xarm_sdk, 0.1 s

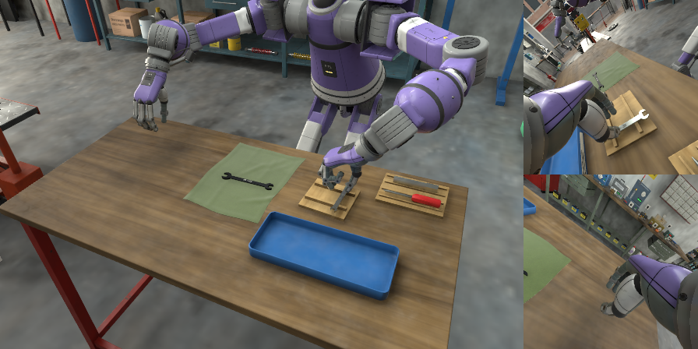R 624 -233 977, 0 0 -100, 99 14 0, 30, tips 15 24 124, 21 70 125, 4 69 125, -12 70 122. L 537 272 900, 0 0 -100, -6 100 0, 23, tips 15 -28 124, 23 -66 125, 7 -65 125, -10 -40 66. Base. Camera 1262 553 1510, -65 -46 -60, -55 84 -4
right.set_servo_cartesian([624.0, -233.4, 977.4, -179.9, 0.0, 98.3])
right.set_gripper_position(266)
right.move_thumb(15.0, 24.2, 124.4)
right.move_index(21.0, 69.6, 125.4)
right.move_middle(4.1, 68.9, 125.3)
right.move_ring(-12.4, 70.2, 121.7)
left.set_servo_cartesian([537.0, 271.8, 899.5, 180.0, 0.0, -176.8])
left.set_gripper_position(203)
left.move_thumb(15.3, -27.7, 124.0)
left.move_index(23.4, -65.8, 125.3)
left.move_middle(6.7, -65.5, 125.2)
left.move_ring(-9.9, -39.9, 65.7)
base.move(0.0, 0.0, 0.0)

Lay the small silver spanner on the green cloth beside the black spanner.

right.set_gripper_position(265)
right.move_thumb(15.1, 23.9, 124.4)
right.move_index(21.0, 69.7, 125.4)
right.move_middle(4.1, 68.8, 125.4)
left.set_servo_cartesian([532.7, 274.9, 878.3, 179.7, 0.2, -176.4])
left.set_gripper_position(202)
left.move_thumb(15.3, -27.8, 124.0)
left.move_index(23.4, -65.7, 125.5)
left.move_middle(6.7, -65.4, 125.3)
left.move_ring(-9.9, -39.9, 65.8)
base.move(-0.1, 0.2, 0.0)
